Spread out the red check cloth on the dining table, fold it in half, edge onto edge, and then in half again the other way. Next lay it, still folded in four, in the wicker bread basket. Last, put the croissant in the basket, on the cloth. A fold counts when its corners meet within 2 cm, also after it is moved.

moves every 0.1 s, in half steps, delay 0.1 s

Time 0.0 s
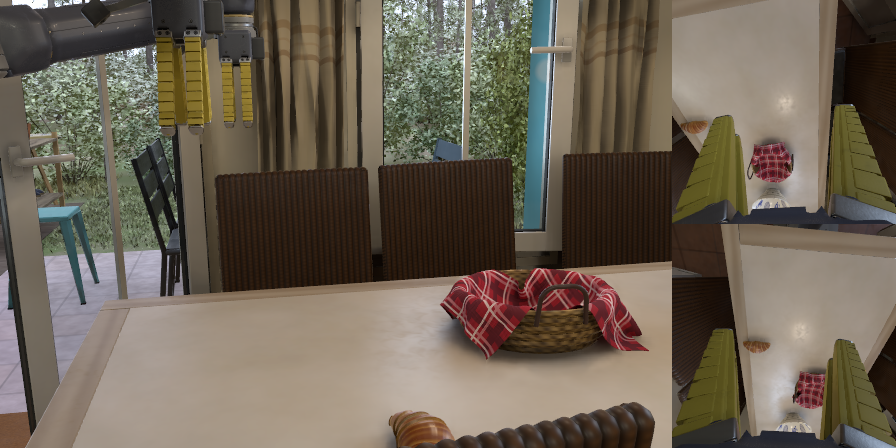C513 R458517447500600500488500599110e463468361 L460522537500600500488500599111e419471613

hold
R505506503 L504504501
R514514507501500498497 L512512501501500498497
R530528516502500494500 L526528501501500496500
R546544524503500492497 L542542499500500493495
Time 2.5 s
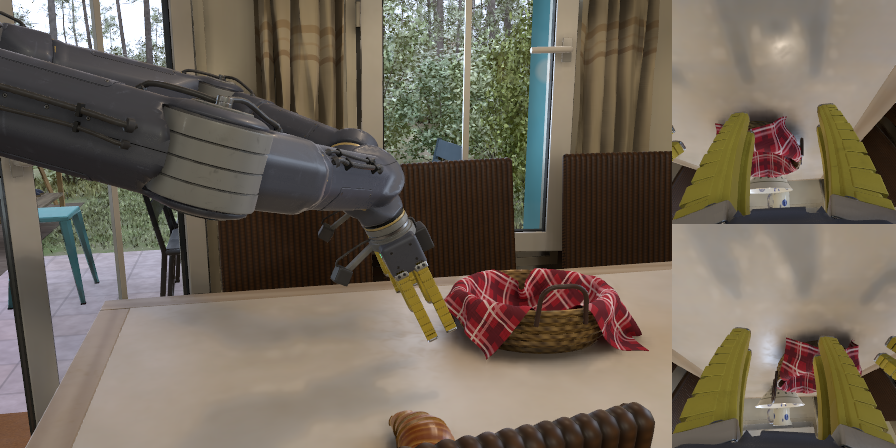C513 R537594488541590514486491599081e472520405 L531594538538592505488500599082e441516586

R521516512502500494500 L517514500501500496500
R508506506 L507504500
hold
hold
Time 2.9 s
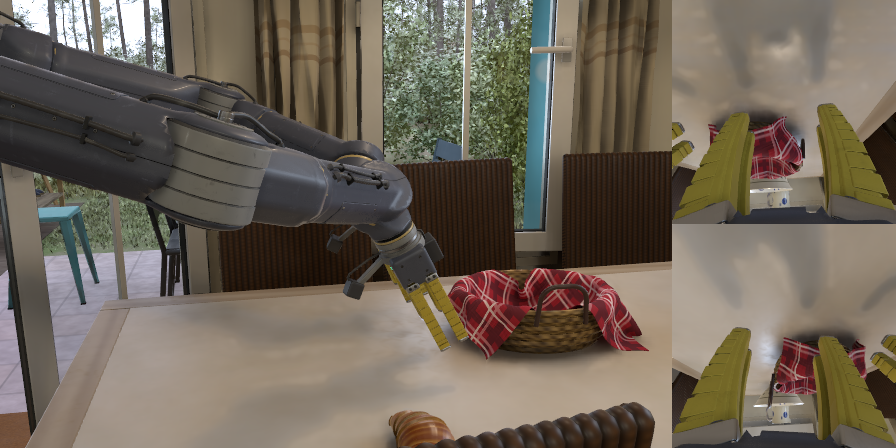C513 R541597490544588515485491598081e470524410 L534597538540591505488500599082e442519582

R500500500503502499500 L500500500498498499500
R502498497508510503500 L501500506494492498500
R506498492514518505500 L502500508485482497500
R509496487526534508500 L503498517472466498500
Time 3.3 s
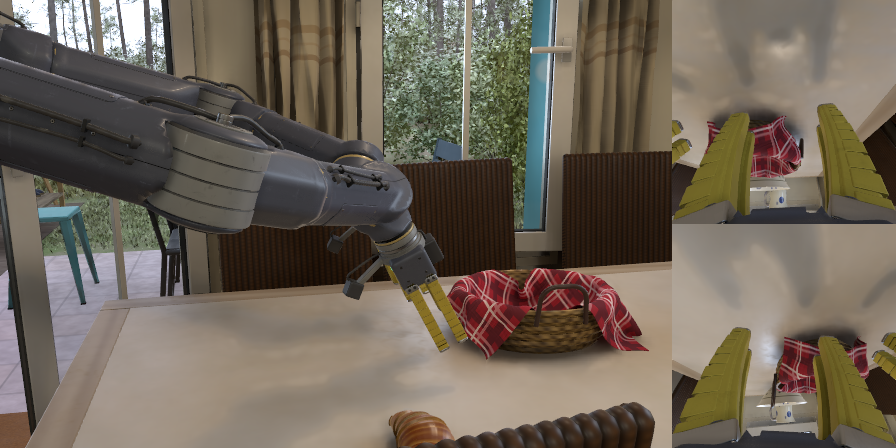C513 R541597490544588516490487599081e470525409 L534597538541591504484503599082e442520583

R511498481538548511500 L504498522461452498500
R514496476544556513500e480548455 L508494527455444496500
R515496474549558514500 L507496526451442494500
R515496474549560514500 L507496529451440494500e458548527
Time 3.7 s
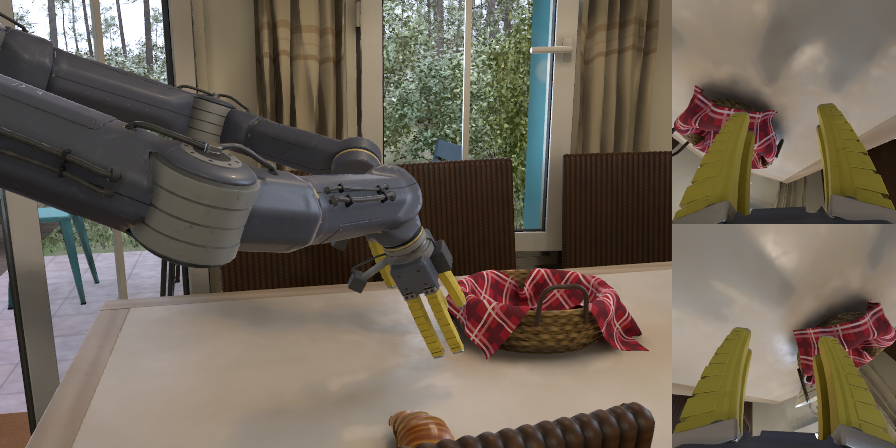C513 R543596486544586525524462589081e468531403 L535596543543590493453529583082e437525587

R515496474549562514500 L508496527451440494500
R515498481548560518500 L512498522451440498500
R516500491548558522500 L513500516450442503500
R517504504547556527500 L517504507447444510500
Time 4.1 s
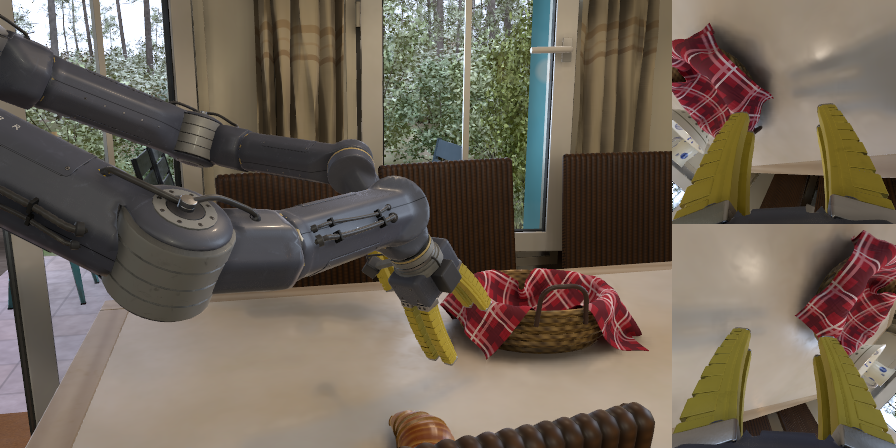C513 R547595481547581535566442548081e462542396 L538595548550584481424554535082e429536591

R516508516546554531500 L519506501446446516500
R515510520547552534500 L523508494446448519500
R517508521547552534500 L524508492445448521500
R516508523547550534500 L524508492445448521500
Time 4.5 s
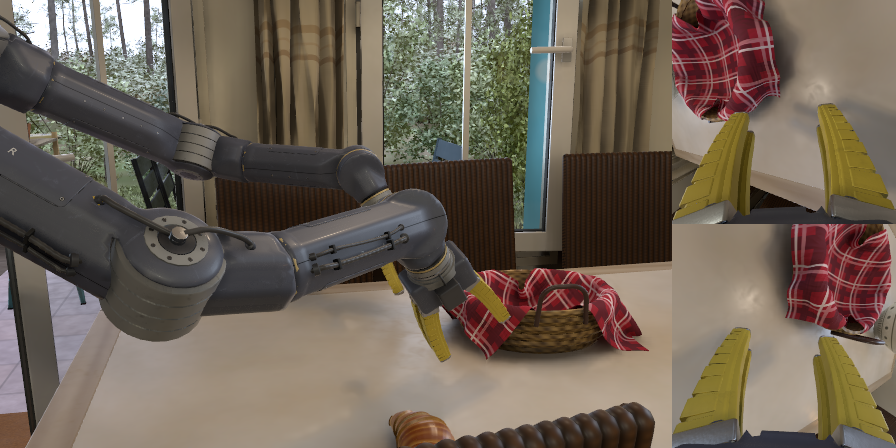C513 R550597484543579544586450505081e459547401 L542597548549582469413548490082e429540588

R516508523547550534500 L523508494445448521500
R514508522546550536500e482528541 L523508494448450520500
R513508521542546531500 L523506494452454518500
R510506517532534524500 L518506495462466513500
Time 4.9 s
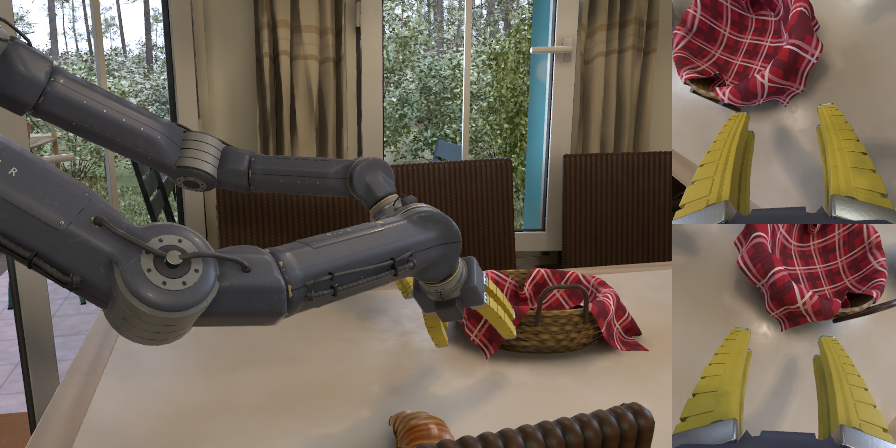C513 R553598488541573554589479461081e456552409 L546598546550575456420521445082e431544581

R508504510522524515500 L511504498476476508500
R504500505510512507500 L506502499488488504500
R502502501503504502500
R503498499
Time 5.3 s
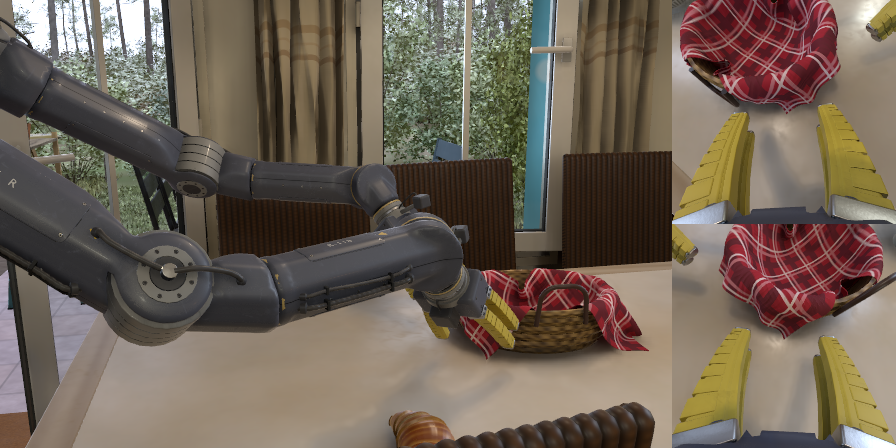C513 R555599490543569558584494446081e454555413 L548599546552571452428507431082e432546577

hold
R500502500
R506508506 L506508494
R512516515 L512516489
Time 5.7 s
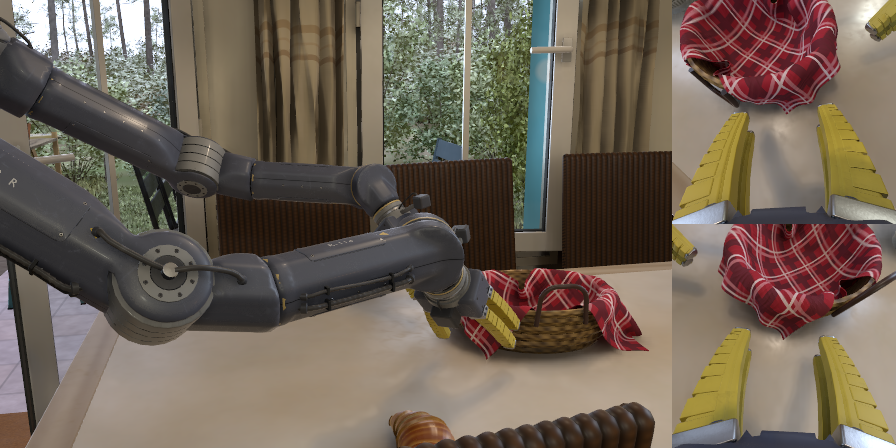C513 R555599490543569558584493446081e454555413 L549599545552571452428507431082e432546577

R519526525 L522526481
R522534532 L527534477
R522532532 L527534475
R518530527 L521532480
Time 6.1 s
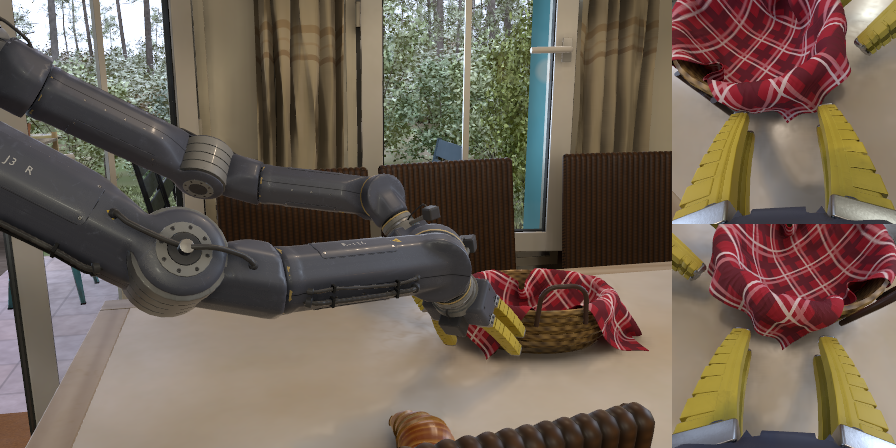C513 R559606496542569558584494446081e457548426 L553606541552571452427507431082e439545566

R513522516 L518520488503498499497
R508514510498500499483 L511516491502500501490
R504508505 L505508496500500500500
R502504504500500500466 L501504498
